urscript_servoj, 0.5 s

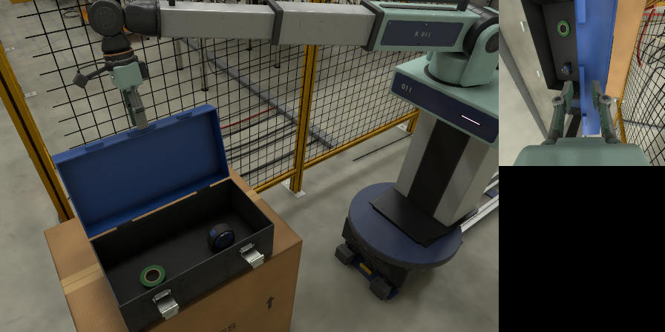R joints 20 97 221 227 14 -102 -19, 896 -255 906, 0 25 -97, 1 -97 -25, 32. Torso joints 533. Camera 1085 500 1394, -42 -63 -65, -83 55 0
servoj([0.3518, 1.6854, 0.221, 0.227, 0.2370, -1.7719, -0.3283])
rq_move(171)
set_torso([0.533])

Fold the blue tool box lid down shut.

servoj([0.3494, 1.6696, 0.220, 0.226, 0.2360, -1.7560, -0.3326])
